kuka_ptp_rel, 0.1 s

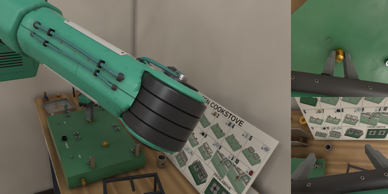R joints 58 65 -89 133 -152 67 -107, 480 -253 276, 54 7 -84, 13 -99 0, 110. L joints 20 44 -63 115 38 -83 15, 364 198 84, -1 -1 -100, -73 -68 2, 19. Torso joints 888. Base. Camera 32 -901 717, 45 79 -42, 87 -48 3

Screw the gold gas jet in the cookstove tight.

L: PTP_REL {A1 -0.06, A2 0.04, A3 -0.02, A4 0.12, A5 -0.26, A6 0.09, A7 0.11}
L: GRIP(13.7)
